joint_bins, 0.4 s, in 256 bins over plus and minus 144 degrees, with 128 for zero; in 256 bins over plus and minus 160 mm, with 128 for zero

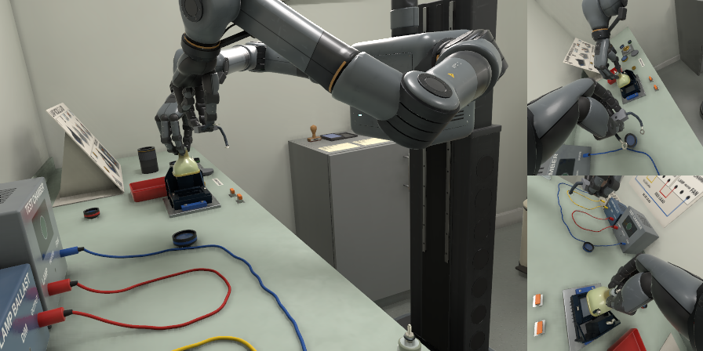R joints 80 83 -72 117 92 -50 15, 588 -171 149, 0 0 -100, 77 64 0, 13, tips 16 30 124, 25 60 126, 6 59 125, -13 42 57. L joints 67 40 -28 94 91 -93 -19, 585 48 227, 0 1 -100, -17 98 1, 15, tips 16 -31 123, 25 -62 125, 6 -62 125, -14 -43 56. Torso joints 581. Base. Camera 794 788 322, -38 -89 -26, -90 42 -10

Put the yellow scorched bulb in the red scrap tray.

129 128 128 128 128 127 129 0 128 128 128 128 128 128 128 128 128 128 128 128 128 128 128 128 128 128 128 1 128 128 128 128 128 128 128 128 128 128 128 128 128 128 128 128
